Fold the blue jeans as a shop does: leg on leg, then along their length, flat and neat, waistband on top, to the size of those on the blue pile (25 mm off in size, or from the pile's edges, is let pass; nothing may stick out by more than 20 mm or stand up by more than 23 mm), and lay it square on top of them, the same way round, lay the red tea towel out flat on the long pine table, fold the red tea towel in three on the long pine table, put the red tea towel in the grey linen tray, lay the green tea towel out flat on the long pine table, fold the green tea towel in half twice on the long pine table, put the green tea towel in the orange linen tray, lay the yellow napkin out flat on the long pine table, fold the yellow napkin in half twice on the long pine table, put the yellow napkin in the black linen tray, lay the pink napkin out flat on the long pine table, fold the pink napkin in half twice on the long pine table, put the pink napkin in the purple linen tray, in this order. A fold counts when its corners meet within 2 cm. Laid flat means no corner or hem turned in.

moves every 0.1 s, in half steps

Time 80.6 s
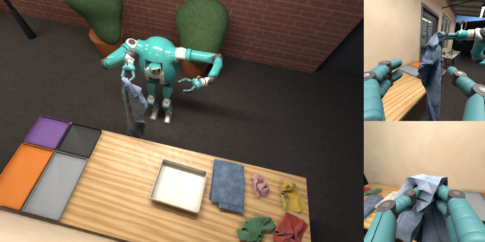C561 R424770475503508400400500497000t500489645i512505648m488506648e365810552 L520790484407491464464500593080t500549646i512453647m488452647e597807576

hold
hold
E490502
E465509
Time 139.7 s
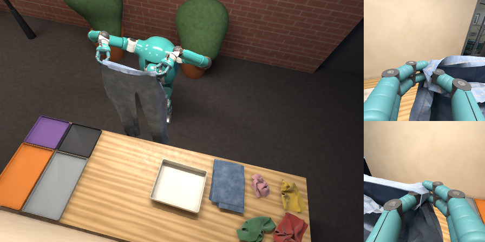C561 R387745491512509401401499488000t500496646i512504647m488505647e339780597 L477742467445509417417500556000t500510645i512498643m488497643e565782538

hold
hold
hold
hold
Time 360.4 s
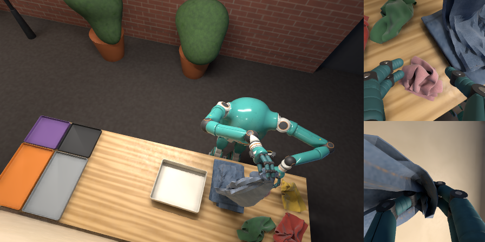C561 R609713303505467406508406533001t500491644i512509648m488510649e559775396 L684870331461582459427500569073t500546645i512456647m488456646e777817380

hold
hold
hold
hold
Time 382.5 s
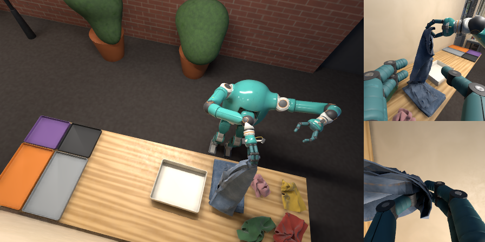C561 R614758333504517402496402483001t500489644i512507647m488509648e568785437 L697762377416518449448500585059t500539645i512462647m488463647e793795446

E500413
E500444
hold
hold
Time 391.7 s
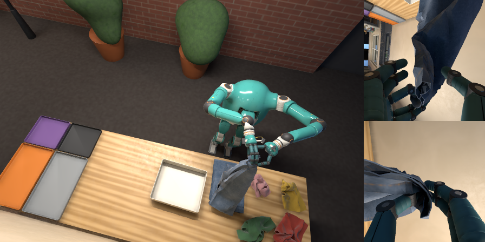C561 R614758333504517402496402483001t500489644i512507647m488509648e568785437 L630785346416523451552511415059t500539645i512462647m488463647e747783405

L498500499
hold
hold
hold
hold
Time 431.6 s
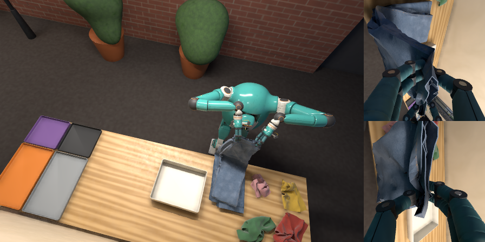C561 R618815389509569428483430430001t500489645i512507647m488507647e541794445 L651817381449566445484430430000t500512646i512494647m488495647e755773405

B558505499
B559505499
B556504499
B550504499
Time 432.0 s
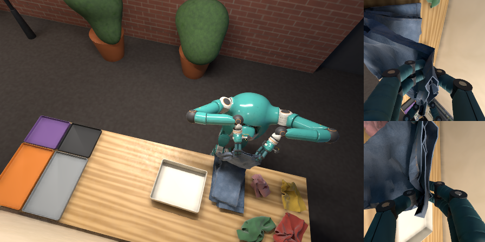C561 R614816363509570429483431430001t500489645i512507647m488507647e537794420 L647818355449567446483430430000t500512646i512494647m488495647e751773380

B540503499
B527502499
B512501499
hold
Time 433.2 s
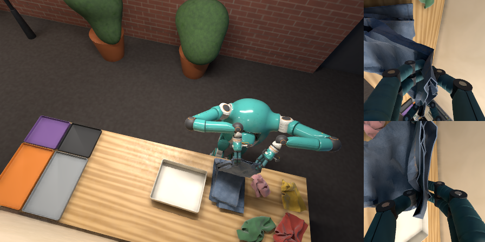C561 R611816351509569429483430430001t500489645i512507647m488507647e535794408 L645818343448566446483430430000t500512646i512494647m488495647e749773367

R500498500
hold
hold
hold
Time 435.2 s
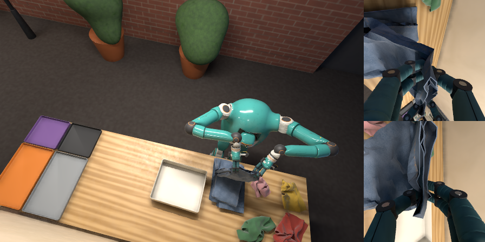C561 R611828340510574433482435426001t500489645i512507647m488507647e536802403 L644830332449571451482435426000t500512646i512494647m488495647e748780361

R499534471505500497500 L497534472504500499500e493512489
R497532470505500497500 L497534472506500499500
R497532472504498499500 L498534474506500499500
R502534475504498499500 L498534474
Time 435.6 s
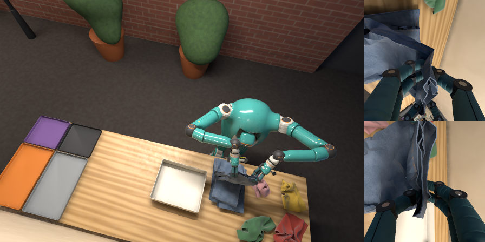C561 R610836334512576436482439423001t500488645i512507647m488507647e537806401 L644838326450573454481439423000t500512646i512494647m488495647e747784359

R502534473504500499500 L498534474504500499500
R499536471506500499500 L498536476506500499500
R499538471506500499500 L498536474506500499500
R498540474504500499500 L495534470504500499500
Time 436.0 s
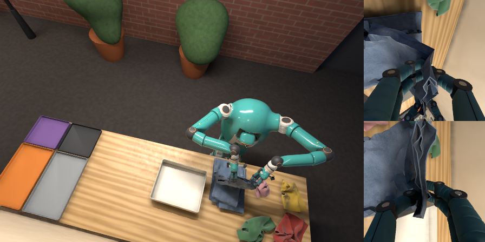C561 R610844328512579439481442421001t500488645i512506647m488507647e538811398 L643846321451575456481442421000t500512645i512494647m488495647e745788355

R496540476504500499500 L497534470504500499500
R494538477504500499500 L497534472504498499500e489514490
R494538475 L495532470e487512489
R494536475504500499500 L493532471502500500500e485516487
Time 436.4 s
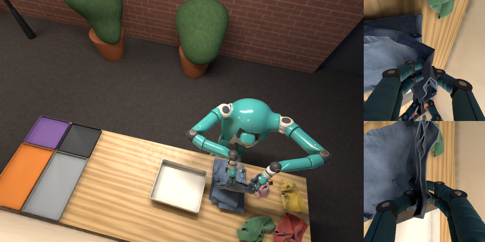C561 R609852322513580441481444419001t500488645i512506647m488507647e539816396 L642853314452577458481444420000t500512645i512494647m488495647e742791353

R495538470 L491536473504500499500e484520485
R494528467501500498500 L491530473504500499500
R493534471504500499500 L494536475
R494534475504500499500 L494534475502500501500
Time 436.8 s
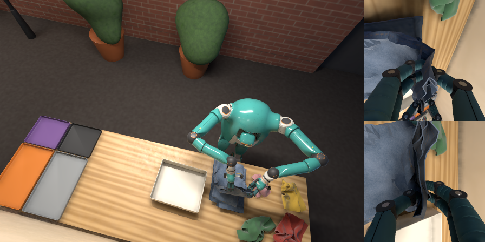C561 R608860316513582444481447418001t500488645i512506647m488507647e541820394 L641861308452578460480446418000t500512645i512494647m488495647e738796350

R496534476 L496534474504500501500
R496534476502500500500 L496534474504500499500
R494536475504500499500 L493534473
R495538472 L493536473502500500500
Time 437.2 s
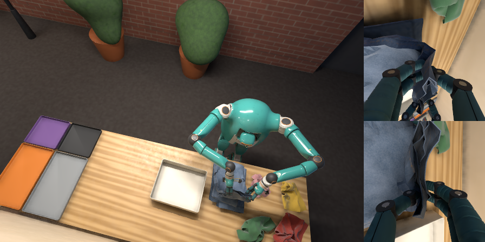C561 R607868310514583446481449416001t500488645i512506647m488507647e543824392 L639868303452579462480448417000t500512645i512494647m488495647e735801347

R494538475504500499500 L496538474504500499500
R494538475 L496536476504500499500
R492538477502500500500 L498536476e482518494
R492540477502500500500 L497538478502500500500
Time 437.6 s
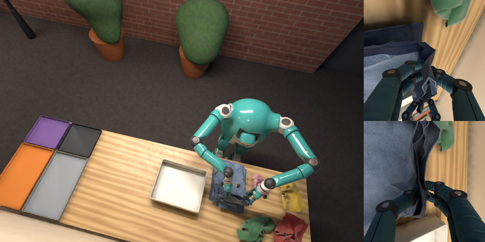C561 R606877305514584448480451415001t500488645i512506646m488507647e546828390 L638877297453581464480450416000t500511645i512494647m488495647e732806345

R492538477502500500500 L494538477502500500500
R495538479504500499500 L492542477504500499500
R495532481 L493534479
R496526483502500500500 L496526484502500500500
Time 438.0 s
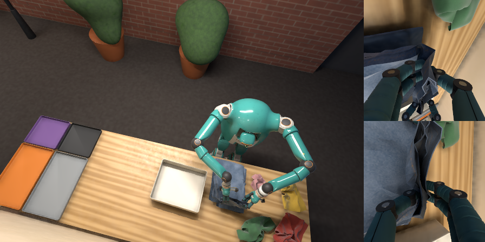C561 R604884300515585449480452414001t500488645i512506646m488507647e549832388 L637885292453581466479452415000t500511645i512494647m488495647e727812344

R497520488 L498518490
R496512493 L500512492
R499506496
hold
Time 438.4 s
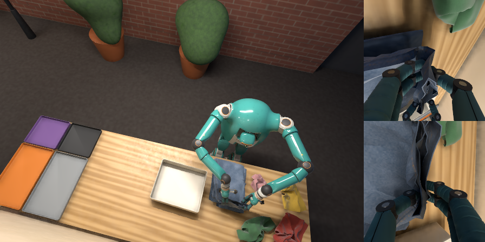C561 R604888298515585450480453414001t500488645i512506646m488507647e551834387 L637888291453582466479453414000t500511645i512494647m488495647e726814344

hold
hold
E500508
E500526
E500544
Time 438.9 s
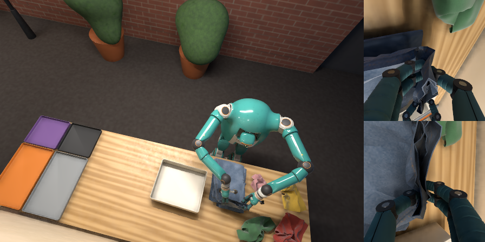C561 R604888298515585450480453414001t500488645i512506646m488507647e551834387 L637888291453582466479453414000t500511645i512494647m488495647e726814344

E500547
E500533
hold
hold
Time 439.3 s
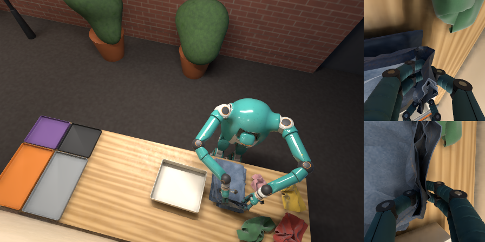C561 R604888298515585450480453414001t500488645i512506646m488507647e551834387 L637888291453582466479453414000t500511645i512494647m488495647e726814344

hold
hold
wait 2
R500500500504500499500 L500502498504500499500
R500502498506500499500 L501504498506500499500
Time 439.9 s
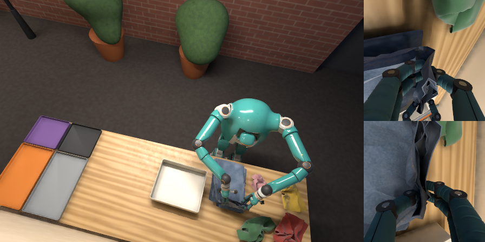C561 R604888298515586451480454414001t500488645i512506646m488507647e551834387 L637888290453582467479454414000t500511645i512494647m488495647e726815343

R501504496508500498500 L501506498508500498500
R501506496512500497500 L503506495512500497500
R501506496514500497500 L502506493514500497500
R501508496512500497500 L502506493512500497500
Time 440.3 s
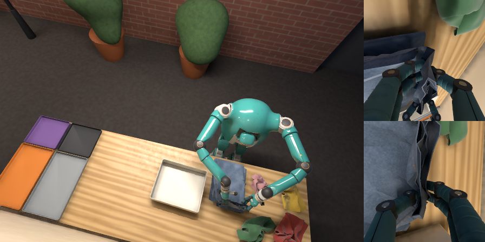C561 R604889297517589457479461410001t500488645i512506646m488507647e554833385 L637889290455585474478461411000t500511645i512494647m488495647e724817343

R503508495512500497500 L501506496512500497500
R502506493514500497500 L501506494512500497500
R502506493514500497500 L503506495512500497500
R501508496512500497500 L503506497514500497500
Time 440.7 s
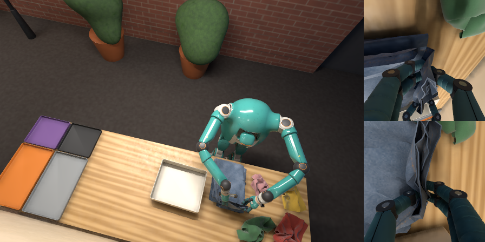C561 R605890296519592466479470407001t500488645i512506646m488506647e559833382 L638891289457588481478469408000t500511645i512494647m488495647e721820343

R503508495512500497500 L503506495514498497500
R503506495512500497500 L501506496512500497500
R503504497510500498500 L501504498508500498500
R502504500506500499500 L500504498506500499500
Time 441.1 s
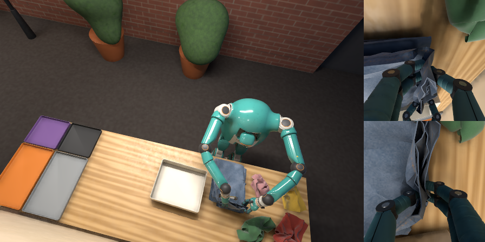C561 R605892295521594473478478405001t500488645i512506646m488506647e563833379 L638892288459590489477478405000t500511645i512494647m488495647e717822342

hold
Rm500479489
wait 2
R500498500
hold
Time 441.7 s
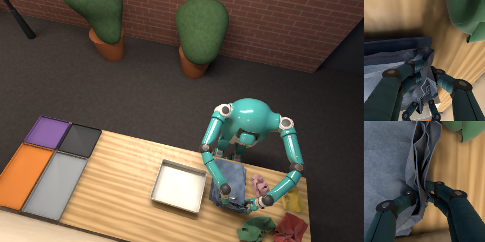C561 R605892295521594474478479405001t500488645i512506646m488506646e564834379 L638892288459591490477479405000t500511645i512494647m488495647e716822342

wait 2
R500502500 Lm500522488
Rt500521489i500485492m500484492 Lt500479489i500516491m500516491
Rt500506496i500501498m500500498 Lt500495496i500501496m500500496
Rt500490500i500515500m500514500 Lt500510500i500486499m500484499
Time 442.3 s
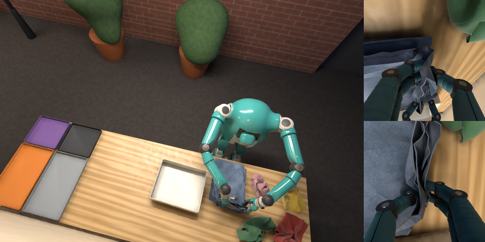C561 R605892295521594474478479405002t500488645i512507646m488507646e564834379 L638892288459591490477479405001t500511645i512492647m488493647e716822342

Rt500486500i500518500m500518500 Lt500515501i500483500m500482500
Rt500485501i500517500m500518500 Lt500516501i500482500m500482500
Rt500492500i500509500m500511500 Lt500509500i500490500m500490500
Rt500498500i500503500m500503500 Lt500502500i500497500m500497500
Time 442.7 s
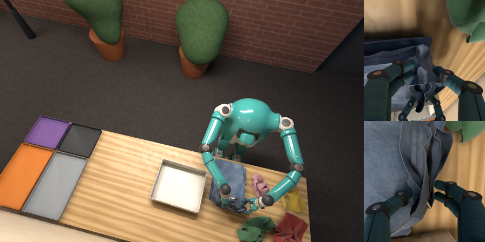C561 R605892295521594474478479405035t500473645i512526646m488526646e564834379 L638892288459591490477479405035t500526645i512475646m488475646e716822342

hold
Rt500504500i500497500m500497500
Rt500509498i500494499m500494499 Li500501500m500501500
Rt500512497i500491498m500491498
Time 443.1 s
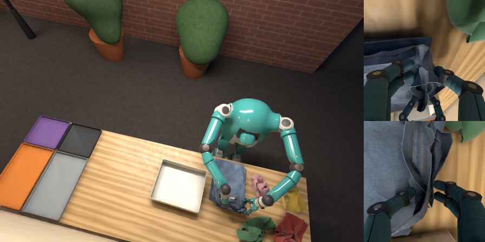C561 R605892295521594474478479405026t500479644i512523646m488522646e564834379 L638892288459591490477479405034t500526645i512475647m488475647e716822342

Rt500498500i500501500m500501500
hold
Rt500492502
Ri500502501m500502501
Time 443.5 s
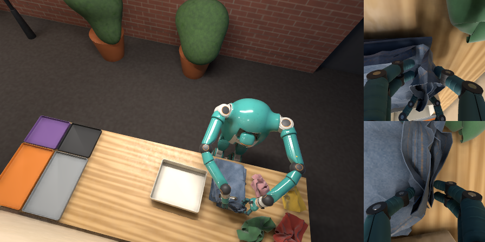C561 R605892295521594474478479405032t500475645i512524646m488524646e564834379 L638892288459591490477479405034t500526645i512475647m488475647e716822342

hold
hold
hold
hold
hold
R500500498
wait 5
R499502496 L499500494
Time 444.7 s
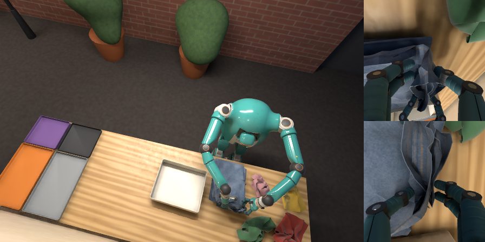C561 R605892295521594474478479405033t500474645i512525647m488525647e564834379 L638892288459591490477479405034t500526645i512475647m488475647e716822342

R498502490498500500500 L499500488496500501500
R496502483494500501500 L498502482494500501500
R494500477490500502500 L496502476490500502500
R493500473488500503500 L493500473488500503500
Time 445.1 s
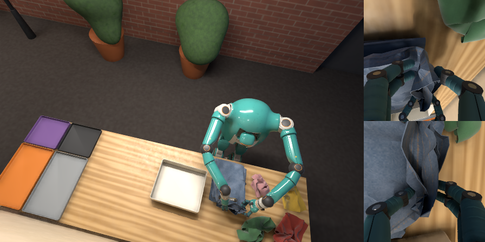C561 R604892292520593471478475406033t500474645i512525647m488524647e566834378 L637892284458590486477475406034t500526645i512475647m488475647e715823342

R493498471486500503500 L493498471486500503500
R495496470484500504500 L493496471486500503500
R494494475484500504500 L496494474484500504500
R496492483486500503500 L496490483484500504500
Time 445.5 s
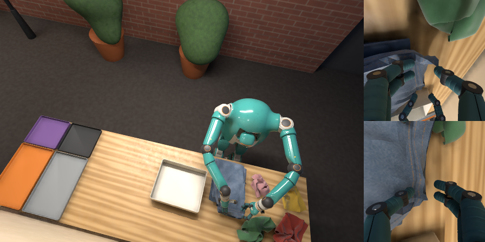C561 R603892285518590461479465409033t500474645i512525647m488524647e567834378 L636892278456587477478465409034t500526645i512475647m488475647e714824342

R497490488486500503500 L496488491486500503500
R497484497488500503500 L497482497488498503500
R499476502490500502500 L500478498490498502500
R501466504492500502500 L500468500492500502500
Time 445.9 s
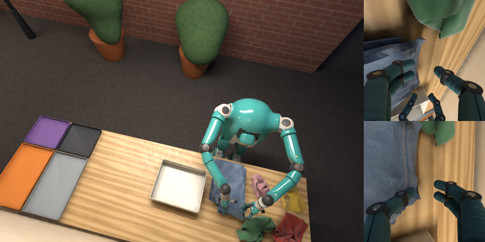C561 R602888284516587453480456412033t500474645i512525647m488524647e563833380 L635888276454583469479456413034t500526645i512475647m488475647e717821342

R500460502492500502500 L502462500492500502500
R500460502492500502500 L502462501492500502500
R500464502494502501500 L500464502494500501500
R500470500496500501500 L499472502496500501500
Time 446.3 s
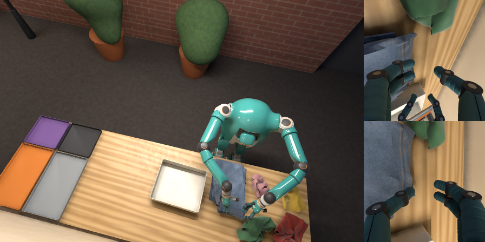C561 R603880284514584448480451415033t500474645i512525647m488524647e560829381 L636880277453581465480451415034t500526645i512475647m488475647e720816343

R500480498 L502482500498500500500
R500492500498500500500 L502490500
hold
R500500500
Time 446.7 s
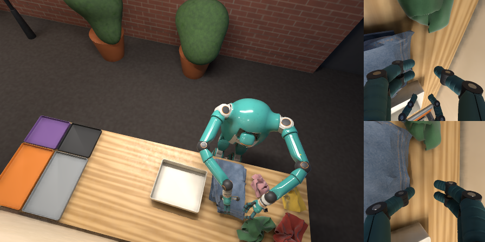C561 R603877284514584447481450416033t500474645i512525647m488524647e559828381 L636877277453580464480450416034t500526645i512475647m488475647e721814343

hold
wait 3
L498502499
hold
hold
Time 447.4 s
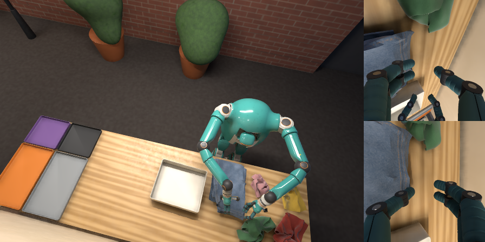C561 R603877284514584447481450416033t500474645i512525647m488524647e559828381 L636877276453580464480450415034t500526645i512475647m488475647e720814343

hold
R499496504501502498500t500492500i500508500m500508500 L505496505497504497500t500509500i500491500m500491500
R498490509501506496500t500483500i500517500m500517500 L511490512496508493500t500517500i500483500m500483500
R496482516501510496500t500476500i500524500m500524500 L517480519495512489500t500524500i500476500m500476500
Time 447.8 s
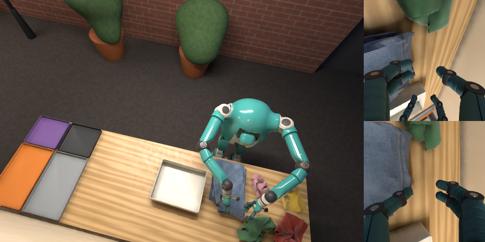C561 R602876285514584447478451416046t500467646i512531647m488531647e558827381 L637876277454581464476450417048t500533646i512468647m488468647e722813343

R491478523502514493500t500473500i500527500m500527500 L523476525492514485500t500526500i500473500m500473500
R491474531504518491500t500474500i500525500m500525500 L528470532491518482500t500525500i500472500m500472500
R493474537504520491500t500476500i500523500m500524500 L532468537490522478500t500525500i500474500m500474500
R491472539504522491500t500485500i500515500 L530468538488524476500t500516500
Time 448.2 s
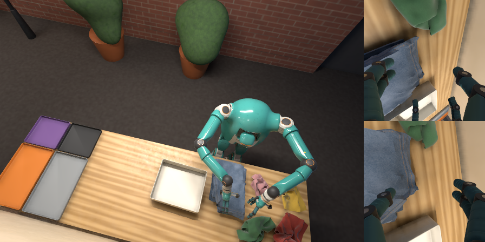C561 R601871291512584447465454418110t500435646i512563648m488563648e553825385 L643870284460584464459449425113t500565646i512435648m488435648e727806345

R489470538504522491500i500511499m500511499 L528470538488524476500t500508500i500491499m500491499
R489472538504522491500t500494499m500505499 L526472539490524476500t500505499
R491474537504522491500t500497499 L524472537490524476500t500503500
R491476537503520489500 L519474536490522476500
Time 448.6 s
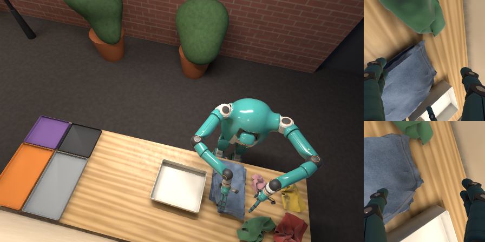C561 R598865300509585447448459425126t500425645i512573647m488573647e547822389 L649864292469588463437452439126t500575646i512426647m488426647e732798348

R493476537505520488500i500501500 L519476535490522476500e505462513
R492476535506522490500 L518478533490524476500t500499500
R494476532504522491500 L518478533490524476500
R494478532504520491500 L514480534490524476500
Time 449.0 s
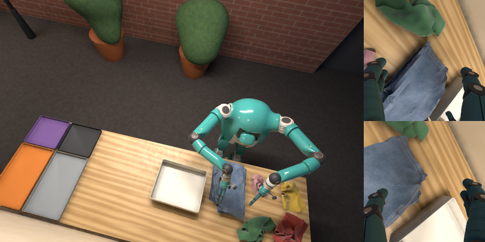C561 R597859307508585448434466433126t500425645i512574647m488574647e543819393 L653859300478589460420460455126t500575646i512426647m488426647e733791350

R492480533504520491500 L510482533488524476500
R492482533503522489500 L510484531488522476500
R492482533505522488500 L509484527490522476500
R492486533505522488500 L506484525491526480500
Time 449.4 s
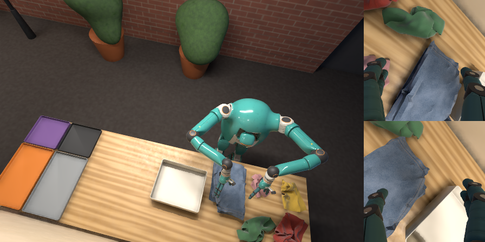C561 R595855315507586450422473444126t500425645i512574647m488574647e539817396 L655855306487589455408473473126t500575646i512426647m488426647e733786352

R488486534503524489500 L507486527494530485500
R488488534503524489500 L504488526495532487500
R489488531503524489500 L500488525495532489500
R489490531503524489500 L497488523498532490500
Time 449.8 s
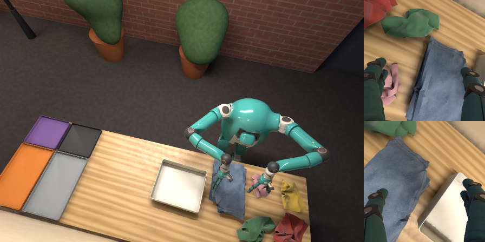C561 R592852322505587451411482459126t500425645i512574647m488574647e536816401 L656852312486588454402482497126t500575646i512426647m488426647e735783354

R489490531501526489500 L495488522498534490500e509488510
R489492531503526489500 L493490522495534489500
R491492529503524489500 L493490522495532489500
R493496529503524489500 L491494521498532490500
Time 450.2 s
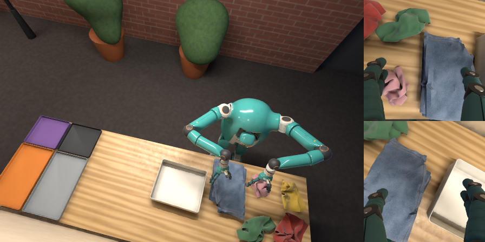C561 R590850329503588452403490476126t500425645i512574647m488574647e533814405 L655850317482588456403491522126t500575646i512426647m488426647e737781356

R492494527501524489500 L488494519498532490500
R492496525501522489500 L490496517496530491500
R493498522502518491500 L489500515496524493500
R496498517502514493500 L490502511499518494500
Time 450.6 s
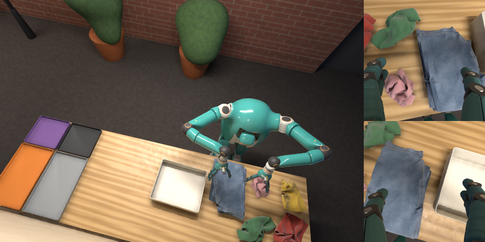C561 R588849334502588452400498493126t500425645i512574647m488574647e531814408 L652849321478588458410498543126t500575646i512426647m488426647e737781356

R499498511503508495500 L493502506499512496500
R499500504502504500500 L496500501500506498500
R500500500
hold
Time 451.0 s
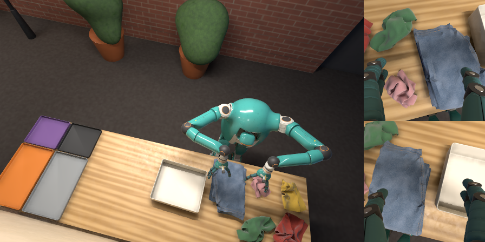C561 R588849336501588453400500497126t500425645i512574647m488574647e530813409 L651849321477588459412500548126t500575646i512426647m488426647e736781356

hold
B501500500
B509499501
B523497502
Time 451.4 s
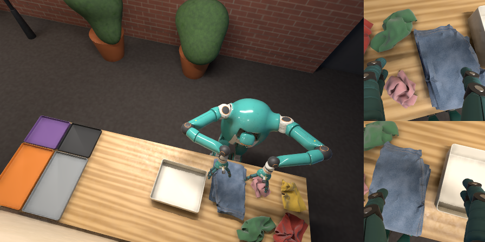C561 R588849334501588453400499496126t500425645i512574647m488574647e530813407 L651849320477588458412500548126t500575646i512426647m488426647e736781355

B534495503
B535495503
B524497502
hold
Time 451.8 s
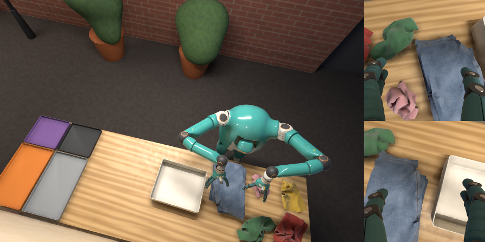C561 R583850319502589454400500496126t500425645i512574647m488574647e525814394 L646850305478589460412500547126t500575646i512426647m488426647e732781343

hold
hold
hold
hold
